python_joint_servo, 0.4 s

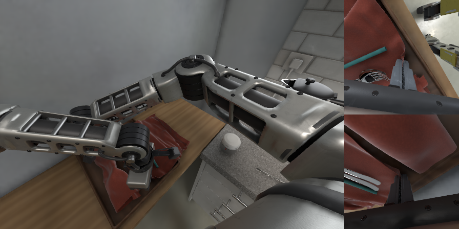R joints 86 -4 -107 79 -113 78 106, 470 66 21, 36 -11 -93, 28 96 0, 2. L joints 89 10 -110 116 -100 73 -6, 279 -13 18, 1 0 -100, -91 42 -1, 2. Torso joints 482. Base. Head -22 45. Camera 114 -31 448, 66 -27 -71, -37 -93 0
right.servo_j([1.501, -0.070, -1.871, 1.374, -1.974, 1.356, 1.845])
right.gripper.move(0.002)
left.servo_j([1.556, 0.168, -1.913, 2.030, -1.747, 1.270, -0.111])
left.gripper.move(0.002)
torso.move(0.482)
base.move(0.000, 0.000, 0.000)
head.move(-0.384, 0.785)

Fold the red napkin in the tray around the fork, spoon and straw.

right.servo_j([1.495, -0.070, -1.874, 1.368, -1.974, 1.351, 1.842])
right.gripper.move(0.000)
left.servo_j([1.551, 0.168, -1.917, 2.024, -1.748, 1.268, -0.116])
left.gripper.move(0.000)
head.move(-0.383, 0.785)
